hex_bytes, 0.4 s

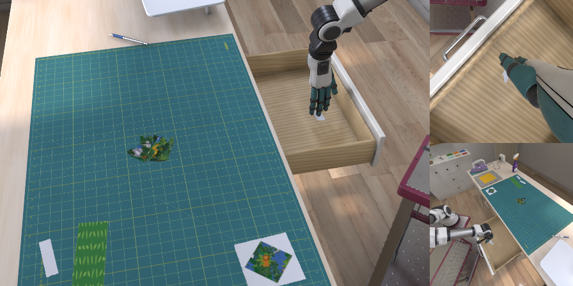R 265 960 1214, -23 71 66, 23 70 -67, 29, tips 56 104 74, 27 143 97, 4 153 102, -18 145 97. Camera 1832, -1 71 70, 100 2 0

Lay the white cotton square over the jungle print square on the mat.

81293A7B04FB7F87E1B1F800800800800800800800800800800800800
